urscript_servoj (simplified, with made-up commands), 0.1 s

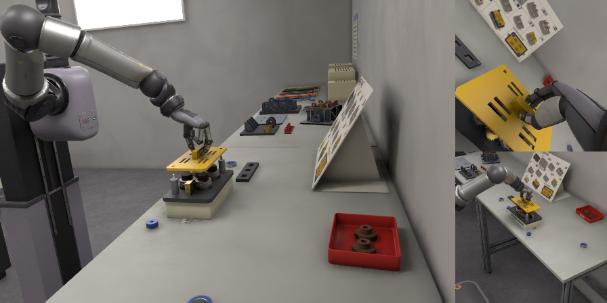R joints 139 37 34 116 -106 -42 81, 519 -119 143, 1 0 -100, 100 1 1, 9, tips 12 27 104, 19 48 105, 5 48 105, -8 36 47. Torso joints 778. Base. Camera 856 -994 380, -28 93 -25, 96 27 -8
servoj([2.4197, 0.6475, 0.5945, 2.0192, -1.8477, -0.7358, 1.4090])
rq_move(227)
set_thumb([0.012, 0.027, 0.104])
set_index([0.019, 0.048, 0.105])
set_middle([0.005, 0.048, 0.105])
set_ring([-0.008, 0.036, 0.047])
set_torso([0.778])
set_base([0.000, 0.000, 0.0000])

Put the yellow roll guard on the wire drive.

servoj([2.4164, 0.6499, 0.5859, 2.0467, -1.8803, -0.7381, 1.4478])
rq_move(255)
set_thumb([0.015, 0.044, 0.098])
set_index([0.019, 0.039, 0.102])
set_middle([0.004, 0.040, 0.101])
set_ring([-0.008, 0.036, 0.046])
set_base([0.000, 0.000, -0.0001])
